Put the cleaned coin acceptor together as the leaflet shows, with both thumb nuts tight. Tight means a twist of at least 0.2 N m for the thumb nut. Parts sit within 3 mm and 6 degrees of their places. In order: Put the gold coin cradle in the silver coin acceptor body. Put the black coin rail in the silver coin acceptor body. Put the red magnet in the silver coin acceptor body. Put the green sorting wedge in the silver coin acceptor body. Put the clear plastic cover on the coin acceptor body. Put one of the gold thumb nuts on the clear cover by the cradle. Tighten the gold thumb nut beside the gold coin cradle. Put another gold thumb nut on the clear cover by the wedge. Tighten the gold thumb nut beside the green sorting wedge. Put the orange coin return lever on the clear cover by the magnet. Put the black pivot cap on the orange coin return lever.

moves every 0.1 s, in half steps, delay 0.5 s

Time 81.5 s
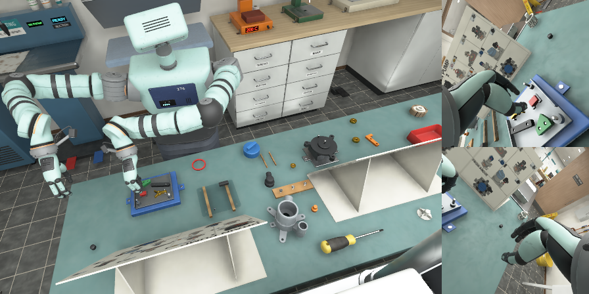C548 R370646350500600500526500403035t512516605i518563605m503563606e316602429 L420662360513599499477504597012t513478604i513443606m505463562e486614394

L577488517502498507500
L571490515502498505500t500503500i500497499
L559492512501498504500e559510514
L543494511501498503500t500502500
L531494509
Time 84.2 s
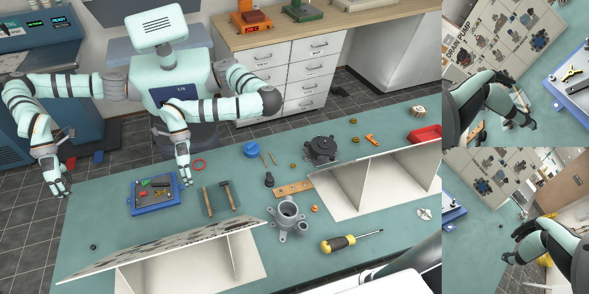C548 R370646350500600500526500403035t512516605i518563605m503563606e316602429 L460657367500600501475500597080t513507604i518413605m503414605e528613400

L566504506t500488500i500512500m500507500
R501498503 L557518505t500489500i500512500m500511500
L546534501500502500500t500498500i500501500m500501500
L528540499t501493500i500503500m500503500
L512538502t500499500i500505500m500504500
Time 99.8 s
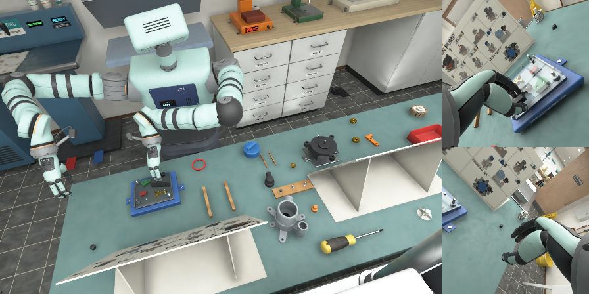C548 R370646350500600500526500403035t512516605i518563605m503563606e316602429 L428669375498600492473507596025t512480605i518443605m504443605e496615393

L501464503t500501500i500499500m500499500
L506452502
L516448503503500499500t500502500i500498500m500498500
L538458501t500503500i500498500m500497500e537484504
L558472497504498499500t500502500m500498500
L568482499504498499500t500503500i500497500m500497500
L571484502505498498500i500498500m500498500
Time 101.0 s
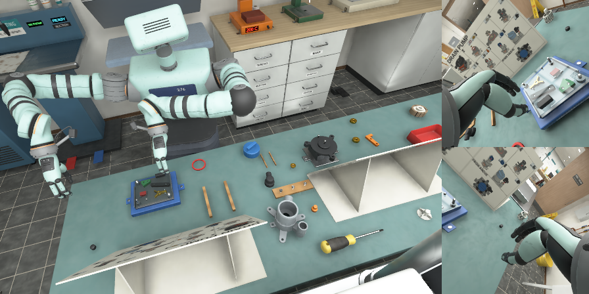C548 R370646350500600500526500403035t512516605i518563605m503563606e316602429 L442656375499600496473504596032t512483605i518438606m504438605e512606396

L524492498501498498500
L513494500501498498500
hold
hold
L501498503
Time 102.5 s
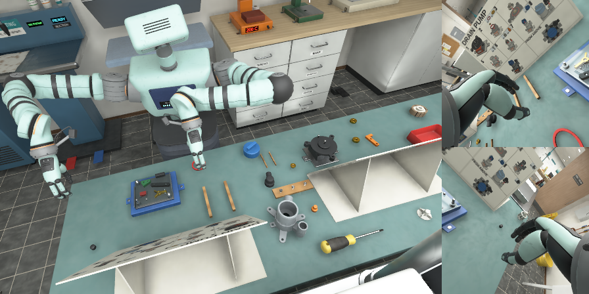C548 R370646349500600500526500403035t512516605i518563605m503563606e316602429 L473652376500600500464500593042t512488605i518433606m504434605e539605408

L593496518500486500500e556512577
Re501504496 L590494521500484500500
L591494524501484498500e538500585
L593498520501486498500
L593490518498484499500
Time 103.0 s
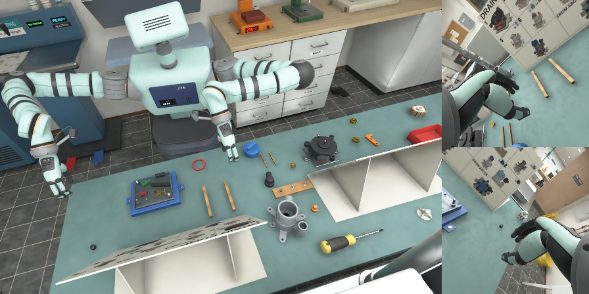C548 R370646350500600500526500403035t512516605i518563605m503563606e316601429 L498651381500600501453499588043t512488605i518433606m504433605e558606427

L594496527501484498500
L593498531501484498500t501501500
L592498528500484500500
L591498524500484500500
L589498525501484498500
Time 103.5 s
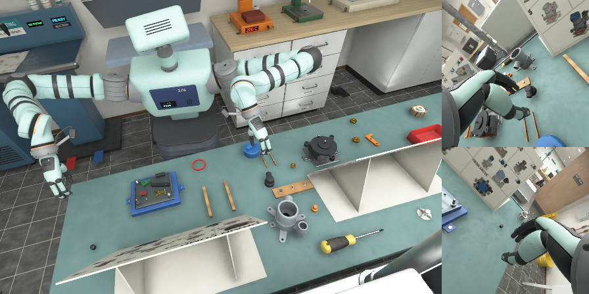C548 R371646349500600500526500403035t512516605i518563605m503563606e316602429 L524651386499600500440500580043t512488605i518433606m504433605e569607453

L587496531501484498500
L589498531501482498500
L592498533500482500500
L591500532500484500500
L587498531499484497500
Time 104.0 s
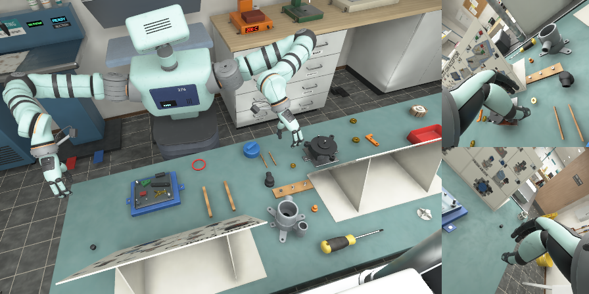C548 R371646350500600500526500403035t512516605i518563605m503563606e316602429 L549651394499600500429499571043t513489605i518433606m504433605e568603477

L589496531499482497500
L591496532500482500500
L588496533500484500500e500502513
L585496534501484498500
L588498533501482498500
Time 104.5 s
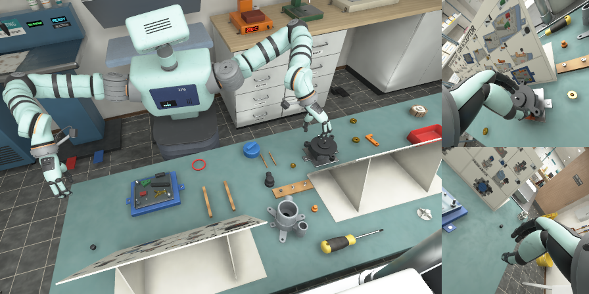C548 R371646350500600500526500403035t512516605i518563605m503563606e316602429 L574651402499600500419499558043t513489605i518433606m504433605e564600490

L587502531499482497500
L586510528499484497500
L582524525501486498500e512512483
L562550516501490498500
L542570506
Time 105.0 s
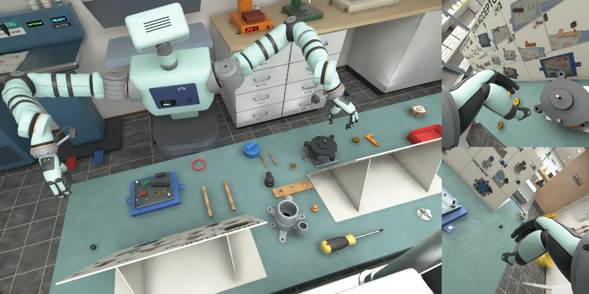C548 R371645350500600500526500403035t512516605i518563605m503563606e316602429 L599651411499600500410499544043t513489605i518433606m504433605e562599494

L525570502
L513560500
L506544500
L502528501
L499512502
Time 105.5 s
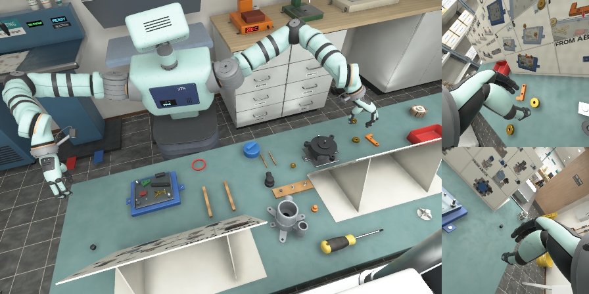C548 R371646350500600500526500403035t512516605i518563605m503563606e316601429 L619662416499600500406499534043t513489605i518433606m504433605e565601490

hold
hold
hold
hold
L496496501
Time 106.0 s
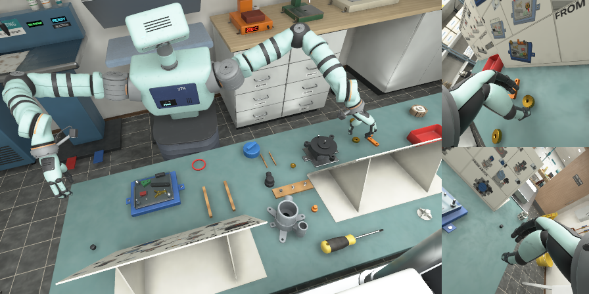C548 R371646350500600500526500403035t512516605i518563605m503563606e316601429 L621674416500600500406500534043t513489605i518433606m504433605e567602486

hold
L497496501
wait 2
L497500501
L498504499t500499500
L498508499
L500512500i500501500m500501500
L499514502
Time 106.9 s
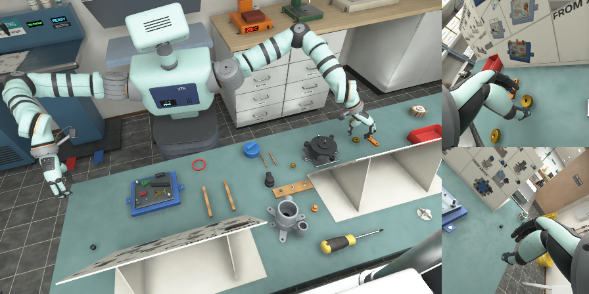C548 R371646350500600500526500403035t512516605i518563605m503563606e316601429 L621674416500600500406500534043t513489605i518433606m504433605e566602486

L497514501t500499500
L497510501m500501500
L499506502
L499504502
L499502502
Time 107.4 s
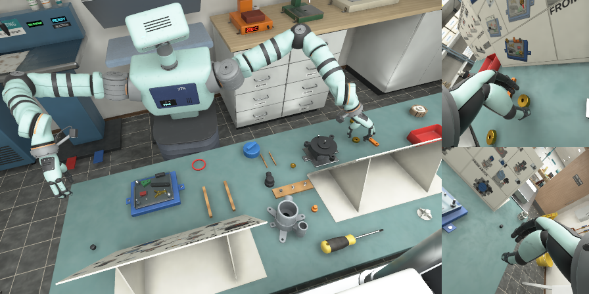C548 R371646350500600500526500403035t512516605i518563605m503563606e316601429 L621677416500600500406500534042t513488605i518434606m504433605e567603484

hold
hold
hold
Lt500495500i500506500m500505500
hold
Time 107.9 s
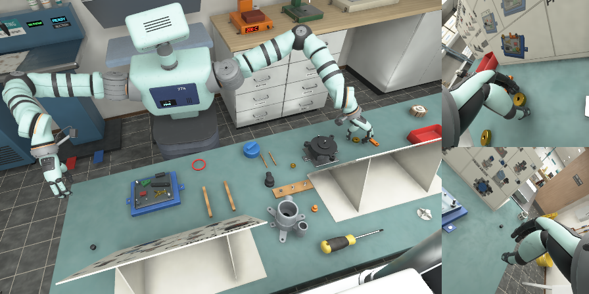C548 R371646350500600500526500403035t512516605i518563605m503563606e316601429 L621680415500600500406500534041t513488605i518434606m504434605e568603483

Lt500495500i500507500m500505500
Lt500496500i500507500m500505500
Lt499496500i500507500m500505500
Lt499496500i500507500m500506500
Lt500495500i500507500m500506500
Lt500499500i500502499m500506500
Lm500506500
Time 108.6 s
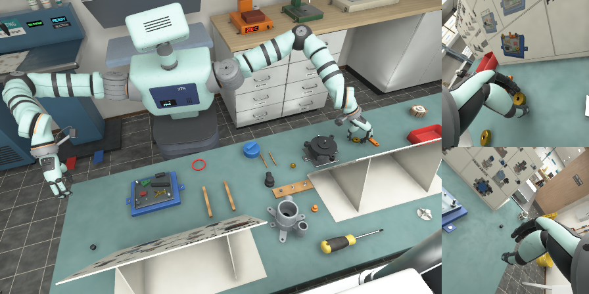C548 R371646350500600500526500403035t512516605i518563605m503563606e316601429 L621680416500600500406500534030t513483605i518441606m504440605e568603483

Lt501493498i500507498m500501499
Lt501483496i499512497m500503498
Lt502481495i499513496m500504497
hold
Lm500505498
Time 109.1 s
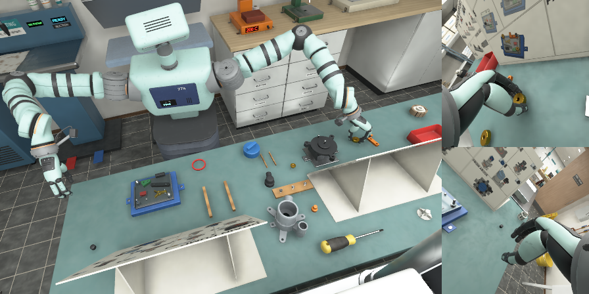C548 R371646350500600500526500403035t512516605i518563605m503563606e316601429 L621680416500600500406500534021t512481605i518447606m504448606e568603483

Lt502482495i500512496
L499494502i500513496
L499490502t502481495
L499486502t503481494i498513495m501506497
L497482501
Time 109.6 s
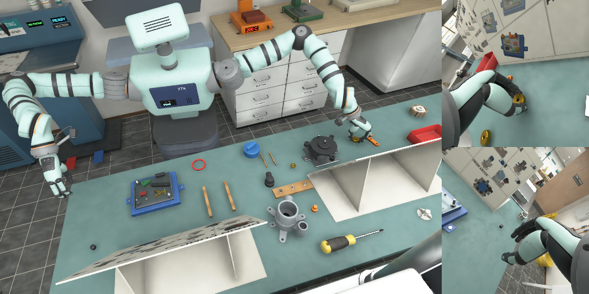C548 R371646350500600500526500403035t512516605i518563605m503563606e316601429 L621680416500600500406500534017t512479604i517449606m503448605e568603483

L497470501t503480494i498513495
L499458504i499514495
L500442506e495500521
L497424509t503479493i499514494
L487412508
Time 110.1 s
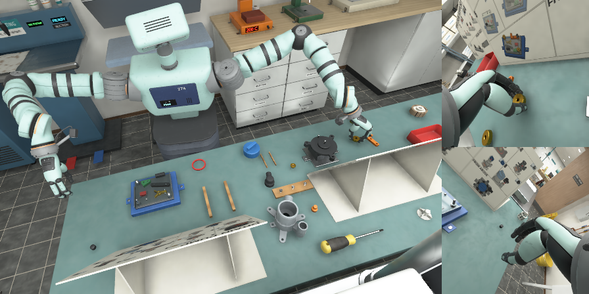C548 R371646350500600500526500403035t512516605i518563605m503563606e316601429 L621678416500600500406500534017t512478605i518450606m504448605e567603484

L473410505500504500500t504477492i499515493m500507497
L451426495500508500500
L424458482500512500500
L410482473500516500500t502478493i499514495e497500509
L407494469499516502500
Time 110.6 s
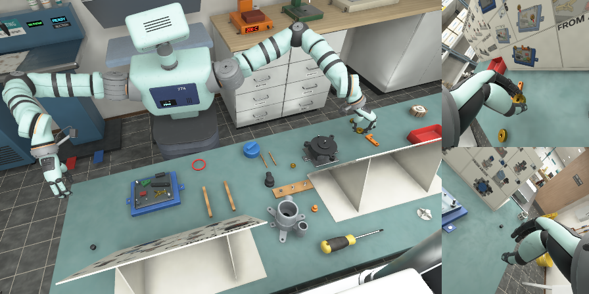C548 R371645350500600500526500403035t512516605i518563605m503563606e316601429 L620661417500600500406500534017t512478604i517450606m504448605e565601490

L407498469501516503500
L405500469501518503500
L403500468499518502500e508504484
L403498468499516502500
L403498468499516502500
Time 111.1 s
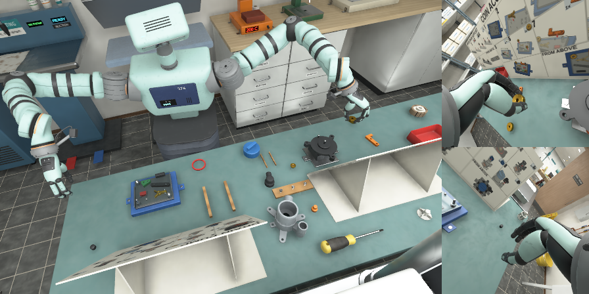C548 R371646350500600500526500403035t512516605i518563605m503563606e316601429 L603651412501600500410501544016t513477604i517451605m503448605e562600495

L405498469499518502500
L407500469499518502500
L406500467499516502500
L406498467499516502500
L405496469499516502500
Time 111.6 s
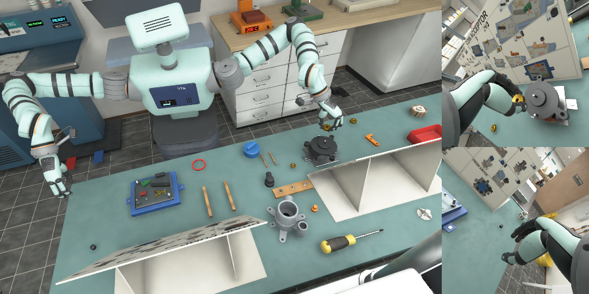C548 R371646350500600500526500403035t512516605i518563605m503563606e316601429 L577651403501600500418500557015t513477604i517451606m503448605e564599491

L402496470501514503500
L404498471502514501500t501479492
L404500471500514500500
L404498472499512502500e492520395
L406498473499512502500
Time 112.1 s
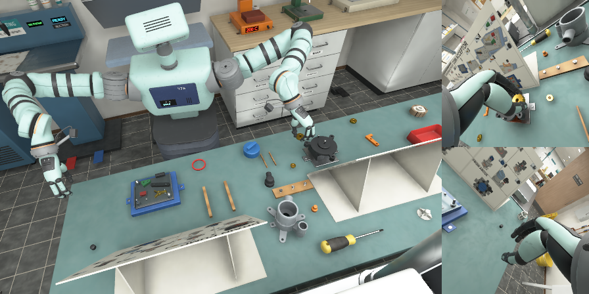C548 R371646350500600500526500403035t512516605i518563605m503563606e316601429 L551651394500600500428500570015t513477604i517451606m503448605e568602476

L407500474500512500500
L407504474500510500500
L408504472497510501500
L406502471499508502500
L406500473500508500500
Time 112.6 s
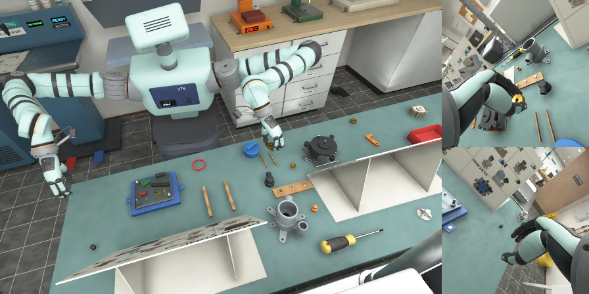C548 R371646350500600500526500403035t512516605i518563605m503563606e316602429 L525651385500600500437500578015t513477604i517451606m503447605e568608448

L408500472500508500500t500479493
L409500470499508502500
L409500470497508501500
L409500470497506501500e421508440
L409502470499506502500
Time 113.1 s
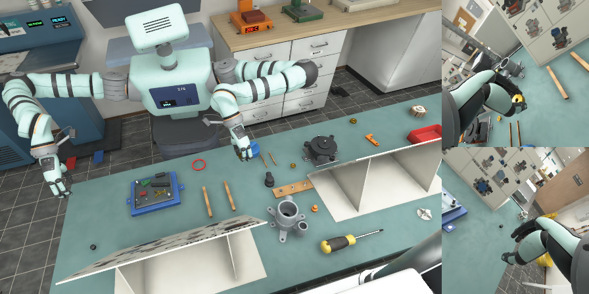C548 R370646350500600500526500403035t512516605i518563605m503563606e316602429 L499652376500600501445499583015t513477604i517451606m503447605e554608421

L408502467499506502500
L409504468499508502500
L411504471499508504500e421526466
L414504474497506503500
L416506473497506501500t504479493m500509497
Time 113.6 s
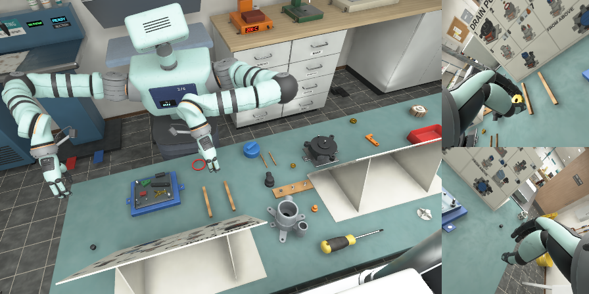C548 R370646350500600500526500403035t512516605i518563605m503563606e316601429 L473653367501600501450500587015t511477604i517451606m503447605e532608403

L431516478499506502500e436536484
L463536491
L488544498
L502536501
L506520502
